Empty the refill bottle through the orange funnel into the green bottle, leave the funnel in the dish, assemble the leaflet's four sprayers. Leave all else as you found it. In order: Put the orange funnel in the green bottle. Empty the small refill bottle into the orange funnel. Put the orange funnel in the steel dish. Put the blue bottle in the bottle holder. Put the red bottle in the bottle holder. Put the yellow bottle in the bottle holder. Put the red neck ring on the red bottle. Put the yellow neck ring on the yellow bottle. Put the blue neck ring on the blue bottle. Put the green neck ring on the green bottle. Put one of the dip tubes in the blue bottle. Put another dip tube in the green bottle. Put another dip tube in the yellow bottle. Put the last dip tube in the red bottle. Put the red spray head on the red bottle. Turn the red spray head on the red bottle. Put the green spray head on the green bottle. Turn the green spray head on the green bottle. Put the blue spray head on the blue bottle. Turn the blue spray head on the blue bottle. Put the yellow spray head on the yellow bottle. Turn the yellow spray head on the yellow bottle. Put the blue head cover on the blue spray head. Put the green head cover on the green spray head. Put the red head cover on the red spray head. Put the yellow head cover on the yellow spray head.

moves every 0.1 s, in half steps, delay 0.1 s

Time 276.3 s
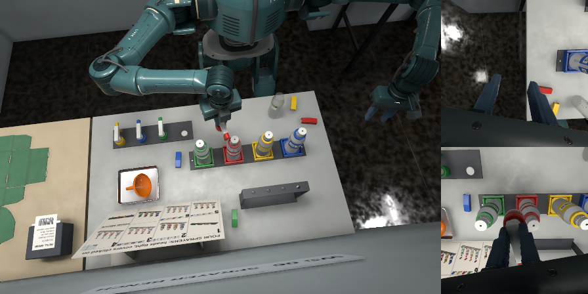C570 R491687344499600500592500539015e418644358 L617695350498599486401500513040e645642428

R533504478500440498500
R533504478500442500500
R529506482498450500500
R526508485498458500500
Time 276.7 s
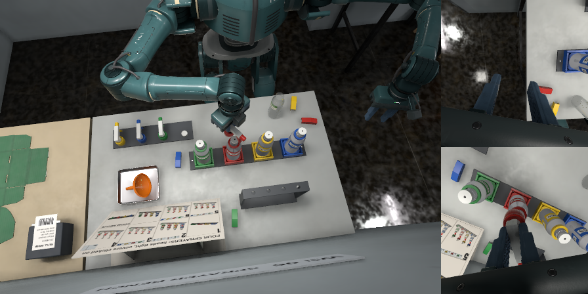C570 R498688340500600501568500574015e425645355 L617695350498599486401500513040e645642428

R517514490500470500500
R511518495500480500500
R504518497500490500500
R502516500
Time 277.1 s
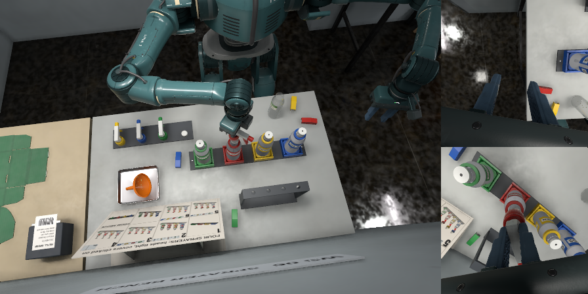C570 R502691338500600500551500586015e429647353 L617695350498599486401500513040e645642428

R502512500
R502508500
hold
hold
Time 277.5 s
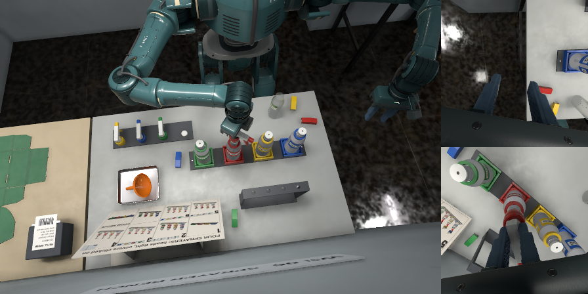C570 R502694338499600500551500586015e430648353 L617695350498599486401500513040e645642428

hold
hold
R500502500
R500504500
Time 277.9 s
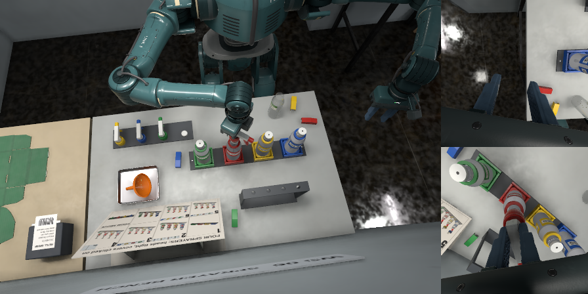C570 R502694338500600500551500586015e430648353 L617695350498599486401500513040e645642428

R500508500
R502510500
R502510500
R500508500
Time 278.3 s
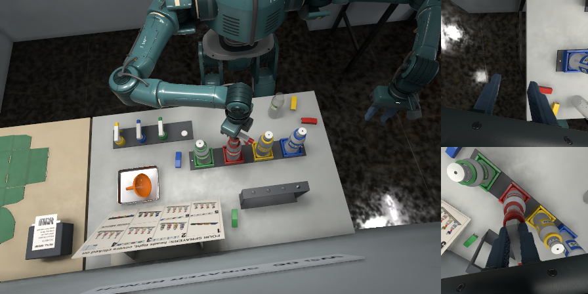C570 R502695338500600500551500586015e430649353 L617695350498599486401500513040e645642428

R500508500
R500508500e500496500
R500508500
R500506500
